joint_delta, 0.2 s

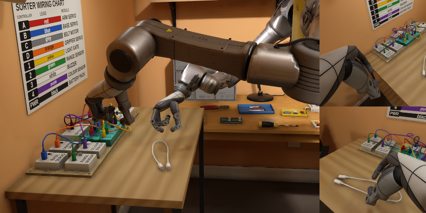R joints 38 27 -65 112 18 -61 84, 547 90 75, -11 50 -86, 98 21 -1, 10, tips 17 32 122, 18 69 123, 7 47 81, -11 43 71. L joints 23 78 -12 97 102 -65 0, 601 487 243, -11 -32 -94, -94 34 0, 10, tips 17 -32 122, 18 -70 124, 7 -46 80, -11 -43 72. Torso joints 761. Base. Camera 335 1351 545, 18 -94 -28, -98 -17 -4

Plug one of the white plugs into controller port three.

R489432480438445512531501t500500500i500500500m500500500r500500500 L500500500500500501500499t500500500i500501500m500500500r500500500 B500500500
